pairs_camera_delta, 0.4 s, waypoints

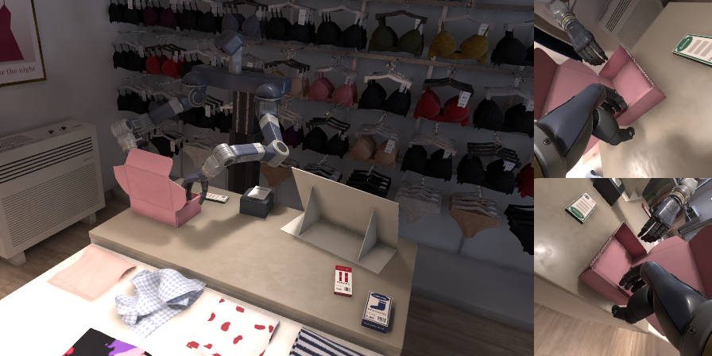R -540 15 1608, -17 96 24, 89 25 -39, 41, tips 15 18 124, 21 75 125, 4 75 125, -12 75 122, -28 77 109. L -287 84 1498, -17 96 23, 89 25 -39, 41, tips 15 -18 124, 21 -75 126, 4 -75 125, -13 -75 122, -27 -78 109. Base. Camera 820, 7 -91 -41

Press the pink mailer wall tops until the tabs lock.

R: position x=+0 y=+0 z=+1 grip=+1 thumb thumb_x=+0 thumb_y=-1 thumb_z=+0 index index_x=+0 index_y=+0 index_z=+0 middle middle_x=+0 middle_y=+0 middle_z=+0 ring ring_x=+0 ring_y=+0 ring_z=+0 little little_x=+0 little_y=+0 little_z=+0 | L: position x=+0 y=+0 z=+0 rotation rx=-0.1 ry=+0.0 rz=-0.1 grip=+1 thumb thumb_x=+0 thumb_y=+0 thumb_z=+0 index index_x=+0 index_y=+0 index_z=+0 middle middle_x=+0 middle_y=+0 middle_z=+0 ring ring_x=+0 ring_y=+0 ring_z=+0 little little_x=+0 little_y=+0 little_z=+0 | base forward=+0 left=+0 turn_left=+0.0
